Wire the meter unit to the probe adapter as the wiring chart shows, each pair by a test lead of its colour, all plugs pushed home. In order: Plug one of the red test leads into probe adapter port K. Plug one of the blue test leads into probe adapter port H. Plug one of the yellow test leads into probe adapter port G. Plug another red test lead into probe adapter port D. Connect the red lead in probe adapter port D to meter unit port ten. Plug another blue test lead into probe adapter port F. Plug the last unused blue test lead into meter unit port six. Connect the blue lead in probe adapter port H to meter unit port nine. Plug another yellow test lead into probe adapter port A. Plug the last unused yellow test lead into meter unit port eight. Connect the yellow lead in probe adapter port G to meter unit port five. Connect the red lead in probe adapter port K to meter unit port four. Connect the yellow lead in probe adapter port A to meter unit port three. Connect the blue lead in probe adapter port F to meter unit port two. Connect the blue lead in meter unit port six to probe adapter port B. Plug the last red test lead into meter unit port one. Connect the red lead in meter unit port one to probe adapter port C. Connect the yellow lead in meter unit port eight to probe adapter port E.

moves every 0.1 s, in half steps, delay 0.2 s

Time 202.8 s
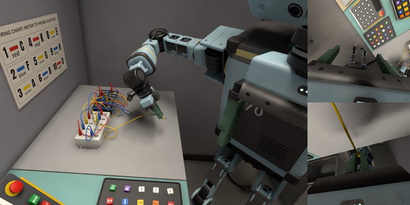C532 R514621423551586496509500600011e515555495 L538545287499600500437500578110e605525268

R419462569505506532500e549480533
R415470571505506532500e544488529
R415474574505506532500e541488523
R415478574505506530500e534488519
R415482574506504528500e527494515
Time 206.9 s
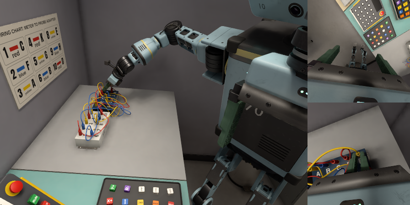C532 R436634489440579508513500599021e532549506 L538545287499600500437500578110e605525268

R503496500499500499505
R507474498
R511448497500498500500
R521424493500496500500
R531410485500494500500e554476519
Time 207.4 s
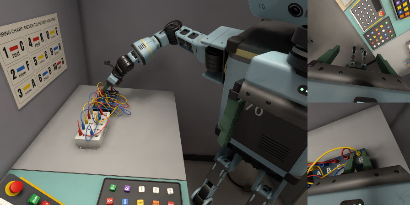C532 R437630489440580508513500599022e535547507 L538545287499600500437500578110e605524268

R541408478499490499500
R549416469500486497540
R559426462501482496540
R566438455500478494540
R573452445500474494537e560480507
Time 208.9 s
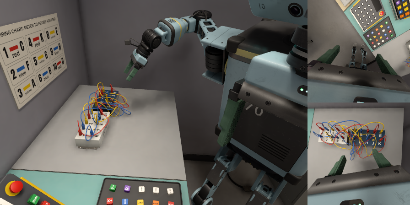C532 R473598464448584485472499596080e566534512 L538545287499600500437500578110e605524268

hold
hold
hold
hold
hold
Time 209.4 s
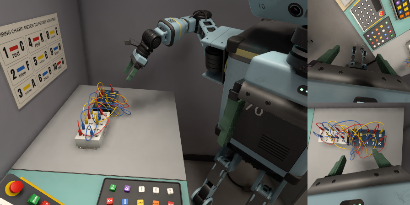C532 R473598464448584485472500596080e566534512 L538545287499600500437500578110e605524268

hold
hold
hold
hold
hold
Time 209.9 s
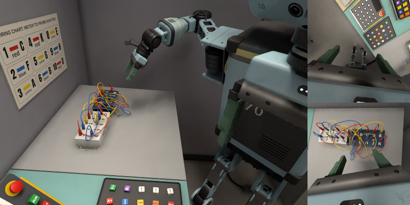C532 R473598464448584485472500596080e566534512 L538545287499600500437500578110e605524268

done
